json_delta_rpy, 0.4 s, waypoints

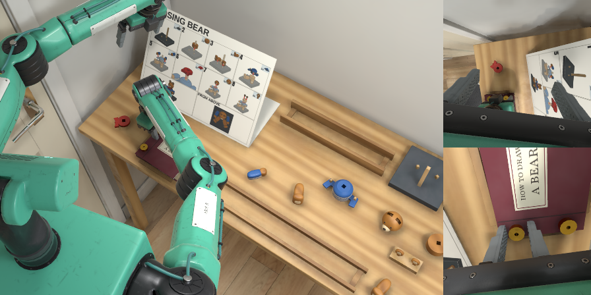R 649 142 28, 0 0 -100, -98 20 0, 31. L 779 230 287, -6 33 -94, 85 -48 -23, 110. Base. Camera -145 -461 1522, 46 23 -86, 38 -92 -4

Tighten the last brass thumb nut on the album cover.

{"right": {"position": {"x": 0.6, "y": 0.0, "z": -0.4}, "rotation": {"roll": 0.0, "pitch": 0.2, "yaw": 57.0}}, "left": {"position": {"x": 0.0, "y": -0.4, "z": 0.2}, "rotation": {"roll": 0.1, "pitch": 0.0, "yaw": 0.0}}, "base": {"forward": 0.0, "left": 0.1, "turn_left": 0.0}}
